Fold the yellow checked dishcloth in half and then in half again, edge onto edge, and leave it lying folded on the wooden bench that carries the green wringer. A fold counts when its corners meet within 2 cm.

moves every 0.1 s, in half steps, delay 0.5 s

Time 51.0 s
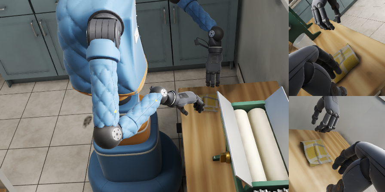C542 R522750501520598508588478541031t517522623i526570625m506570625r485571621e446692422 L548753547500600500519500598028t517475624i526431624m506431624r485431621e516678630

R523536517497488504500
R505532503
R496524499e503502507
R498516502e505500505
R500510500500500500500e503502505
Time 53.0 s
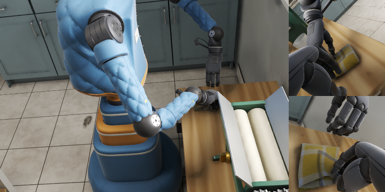C542 R543765515511599509573486567000t517542620i524558623m506559623r486560621e477696434 L548753547500600500519500598028t517475624i526431624m506431624r485431621e516678630

R498494500
R496488501t500496501i500499499
R498476502500502500500i500498499
R496466499t500499499i500499499m500501500r500502500
R480458488500508498500t500495499i501506500m500507500r499507500
R461454473503518495500t500494499i501508500m500509500r499508500
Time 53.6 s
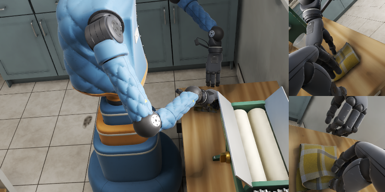C542 R543764515511599510573486567013t517533624i525564625m506561624r486561621e477696434 L548753547500600500519500598028t517475624i526431624m506431624r485431621e516678630

R437460458504526493500m500507500
R424468451504530493500r500503500
R417478448504530493500
R417486448504530491500
R424490453504528493500
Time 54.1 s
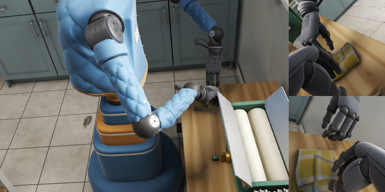C542 R541757514511599509575485564018t517529624i525564624m506563624r486564621e475695431 L548753547500600500519500598028t517475624i526431624m506431624r485431621e516678630

R436494462503522495500e423476486
R462498476501514496500e457484491
R485498493
R496500499500500500500
hold
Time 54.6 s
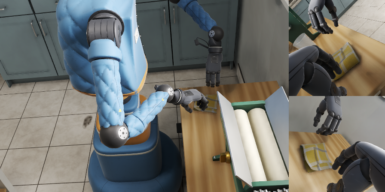C542 R522750501521597509588477542030t517524623i526570624m506570624r485570621e448693422 L548753547500600500519500598028t517475624i526431624m506431624r485431621e516678630

R498498502
L500498502
L516506501496500501500
L533516501491500502500
L539528500487500501500
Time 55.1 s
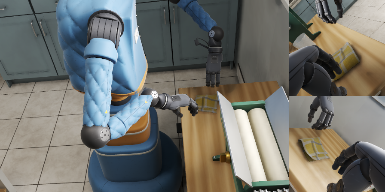C542 R513749495524597508591474531030t517524623i526570624m506570624r485570621e437689420 L548753547500600500519500598028t517475624i526431624m506431624r485431621e516678630

L537534498487500501500
R498498500 L526534495489500502500
L514526491492500500500
L504514489
L499504487
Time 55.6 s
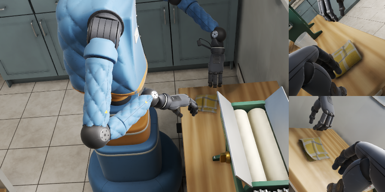C542 R513749495524597508591474532030t517524623i526570624m506570624r485570621e437689420 L551755547499600497519503598028t517475624i526431624m506431624r485431621e516680627

L497496487
L495494487
L497494487
L496494489
hold
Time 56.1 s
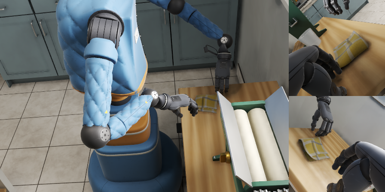C542 R513749495524597508591474532030t517524623i526570624m506570624r485570621e437689420 L558763545497599488519512597028t517475624i526431624m506431624r485431621e514686617

L498496500
hold
hold
L498498498
L497498493
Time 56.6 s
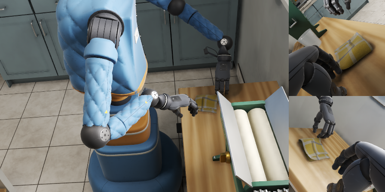C542 R513749495524597508591474532030t517524623i526570624m506570624r485570621e437689420 L557763541498599488519512598028t517475624i525431624m506431624r485431621e514686615

L496498491
L496498491
L495498495
hold
hold
hold
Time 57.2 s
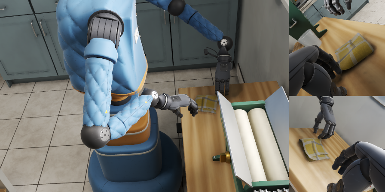C542 R513749495524597508591474532030t517524623i526570624m506570624r485570621e437689420 L557763540498599488519512598028t517475624i525431624m506431624r485431621e515686614

R526504512496502507500t500497500i500503500m500503500r500503500
R555510520495502515500t500495500i500505500m500505500r500505500
R572512527494500521500t500495500
R576516528491498523500 L500498502
R574524528491498523500
R568530527493500523500
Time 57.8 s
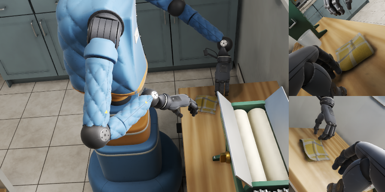C542 R513749495524597508591474532030t517524623i526570624m506570624r485570621e437689420 L557763539498599488519512598028t517475624i525431624m506431624r485431621e514687613

R551530521494500519500
R530528512495500513500
R511526504
R502522502
R498518500
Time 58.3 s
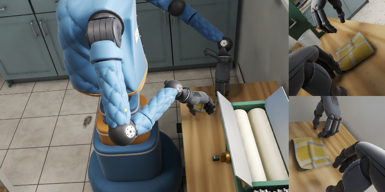C542 R531755501506600502594494533040t517519623i526575624m506575624r485575621e459699430 L557763539498599488519512598028t517475624i525431624m506431624r485431621e514687613

R498512500
hold
hold
L496498497
Ri500501501 L495498495
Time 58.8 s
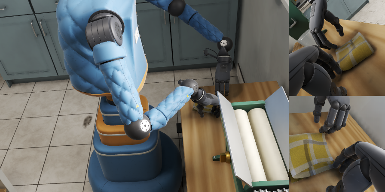C542 R539763504495600498594505533040t517519623i526575624m506575624r485575621e468702438 L557763539498599488519512598028t517475624i525431624m506431624r485431621e514687613

L495498493
L495500493
L495500493
L495500495
Ri500502500e509496498
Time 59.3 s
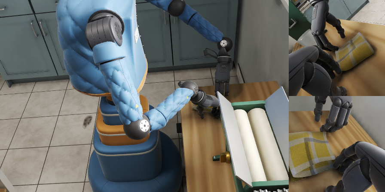C542 R539765504496600498594505533040t517519623i526574624m506575624r485575621e468703438 L557763538498599488519512598028t517475624i525431624m506431624r485431621e514687613

hold
hold
L500492502
Ri500502500 L499488504
L500482508
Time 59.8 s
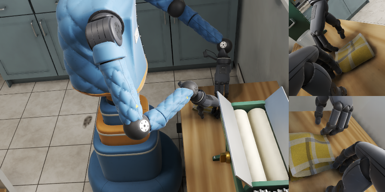C542 R539765504496600499594504533040t517518623i526574625m506575624r485575621e468703438 L556764536498599488519512598028t517475624i525432624m506431624r485431621e514687612

L502476511e509486516
L504466511e512482521
L502462511e510482522
Ri500502501 L500474508
hold
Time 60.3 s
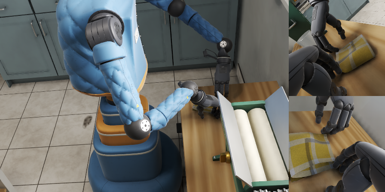C542 R539765504496600499594504532040t517518623i526574624m506575624r485575621e468702438 L556763537498599488519512598028t517475624i525431624m506431624r485431621e514687612

hold
Ri500503500
hold
R496498499
R496494499
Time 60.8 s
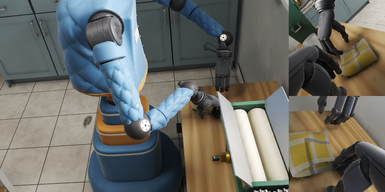C542 R539765504496600499594504532040t517518623i526574625m506575624r485575621e468702438 L557756539498599488519512598028t517475624i525431624m506431624r485431621e517683618

R498490498 L498496502
R496488497i500500501
R495480495i500498500
R491470492t500503500i500497499m500498500r500497500
R482462488501500494500t500505500i499493499m500495500r500495500
R466460487505500487500
R446460483508500479500t500506499m500499500
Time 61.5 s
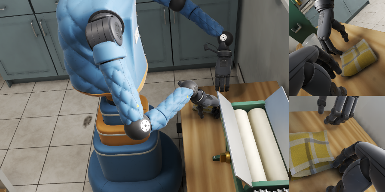C542 R539764504495600498594505532041t517518623i526577625m506575624r485575621e468702437 L557756539498599488519512598028t517475624i525431624m506431624r485431621e517683618

R433462480507500477500t500500501i500499500m500499500
R424472480507500477500t500504500i500498500m500498500
R424482482509500477500t501512498i499493499m500495499
R432488484508500479500t500499500i500501500m500499500
R445494489505500485500m500501500
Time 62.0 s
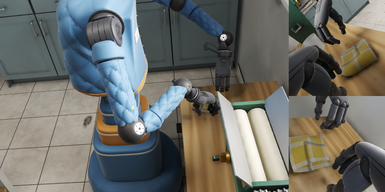C542 R533755501502600501595498532031t517523623i526570624m506571624r485571621e464699431 L557756539498599488519512598028t517475624i525431624m506431624r485431621e517683618

R469498493502500492500i500504501
hold
hold
R498498502
L497494504
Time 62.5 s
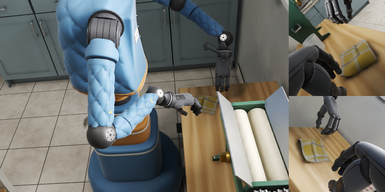C542 R516749496522597508592476531023t517529623i525568624m506568624r485570621e441691421 L557756539498599488519512598028t517475624i525431624m506431624r485431621e517683618

L496478518498498500500
L495460536496498501500
L492452556494498501500
L488452569491498502500
L484460576491498502500
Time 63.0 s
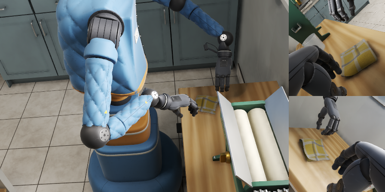C542 R513749495524597508591474531030t517524624i526570625m506570624r485570621e436689421 L557756539498599488519512598028t517475624i525431624m506431624r485431621e517683618

L482468576493498503500e474484574
L484478564496498501500e477486559
L488486547496498501500e480492539
L493492525
hold
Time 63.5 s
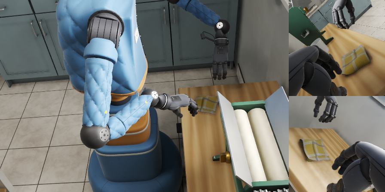C542 R513749495524597508591474531030t517524624i526570625m506570624r485570621e436689421 L555745552497599483517517597028t517475624i525431624m506431624r485431621e514680633

hold
hold
hold
hold
hold
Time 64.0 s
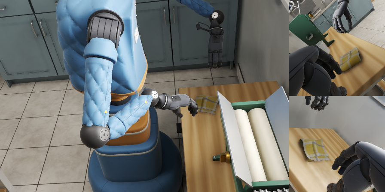C542 R513749495524597508591474531030t517524624i526570625m506570624r485570621e436689421 L552741565497598479515521597028t517475624i525431624m506431624r485431621e508677647

hold
hold
hold
hold
hold
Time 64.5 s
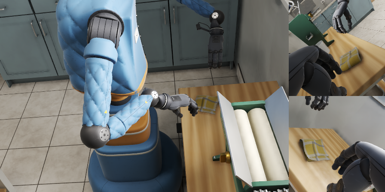C542 R513749495524597508591474531030t517524624i526570625m506570624r485570621e436689421 L552741564497598479515521597028t517475624i525431624m506431624r485431621e508677647

hold
hold
hold
hold
hold
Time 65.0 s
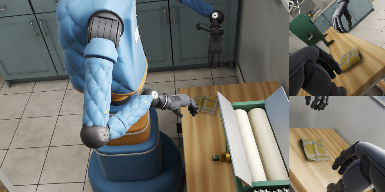C542 R513749495524597508591474531030t517524624i526570625m506570624r485570621e436689421 L552741564497598479515521597028t517475624i525431624m506431624r485431621e508677647

done
